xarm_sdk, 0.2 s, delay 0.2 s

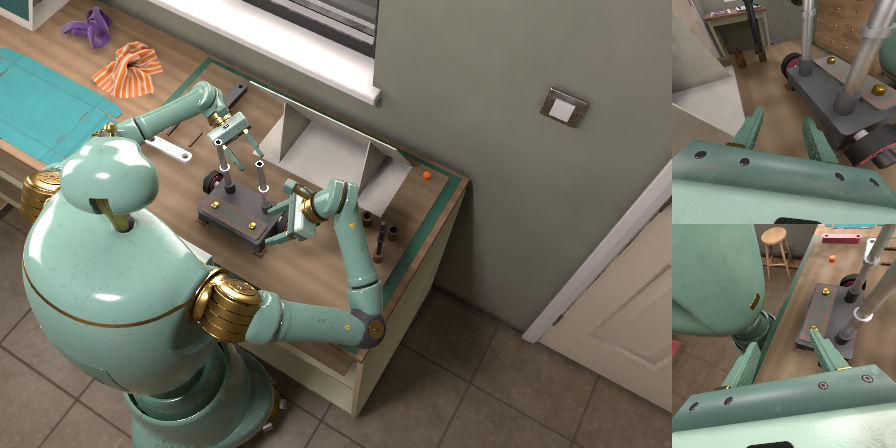R 345 -148 991, -38 66 -65, 87 50 0, 70. L 526 63 884, -30 -87 -39, -85 43 -30, 54. Base. Camera -167 -631 2248, 41 25 -88, 52 -85 0
right.set_servo_cartesian([344.6, -147.7, 991.0, -179.9, -49.8, 119.9])
right.set_gripper_position(541)
left.set_servo_cartesian([526.3, 62.7, 883.7, -143.0, -60.5, -150.0])
left.set_gripper_position(417)
base.move(0.0, 0.0, 0.0)

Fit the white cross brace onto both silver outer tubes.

right.set_servo_cartesian([344.2, -147.7, 990.7, -179.8, -49.7, 119.9])
left.set_servo_cartesian([523.2, 80.2, 889.6, -137.8, -45.8, -164.7])
base.move(0.0, -0.1, 0.0)
